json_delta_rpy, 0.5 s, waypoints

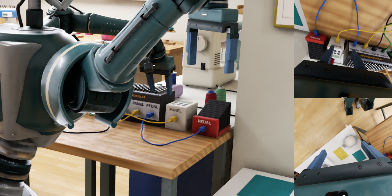R 324 -262 333, 0 0 -100, 0 100 0, 110. L 569 226 154, 33 15 -93, -41 91 0, 55. Base. Camera -414 -1045 501, 57 79 -23, 81 -58 3

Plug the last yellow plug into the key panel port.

{"right": {"position": {"x": -0.1, "y": -0.1, "z": -0.4}}, "left": {"position": {"x": -43.4, "y": 32.6, "z": 46.5}, "rotation": {"roll": 0.1, "pitch": 0.3, "yaw": 0.1}}, "base": {"forward": 0.0, "left": 0.1, "turn_left": 0.0}}
